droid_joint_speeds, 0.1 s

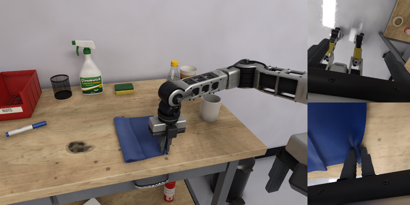R joints 50 75 -54 93 -100 85 -79, 421 -452 915, 5 0 -100, -100 -7 -5, 10. L joints 106 3 -81 95 -73 98 -86, 335 -65 1111, 0 0 -100, 0 -100 0, 110. Torso joints 433. Camera 596 43 1407, -22 -83 -51, -97 25 2

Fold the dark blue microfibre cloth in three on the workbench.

[0.04, -0.08, 0.00, -0.09, -0.03, 0.03, -0.03, 0.95, 0.00, 0.00, 0.00, -0.01, 0.00, 0.00, -0.01, 0.00, 0.000]
